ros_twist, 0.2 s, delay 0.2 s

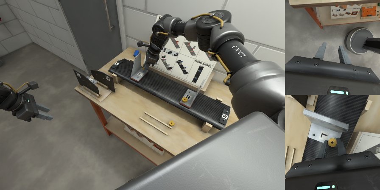R 692 -329 121, 17 31 -94, 88 -48 0, 27. L 580 214 148, 6 -33 -94, -98 -19 0, 40. Base. Head -26 52. Camera 117 -32 679, 55 -27 -79, -44 -90 0

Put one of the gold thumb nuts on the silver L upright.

right_twist: {linear: {x: 0.001, y: -0.005, z: -0.005}, angular: {x: 0.00, y: 0.00, z: 0.00}}
right_gripper: {position: 0.000}
left_twist: {linear: {x: 0.000, y: 0.000, z: 0.000}, angular: {x: 0.00, y: 0.00, z: 0.00}}
left_gripper: {position: 0.040}
cmd_vel: {linear: {x: 0.000, y: 0.000}, angular: {z: 0.00}}
head: {pan: 0.00, tilt: 0.00}
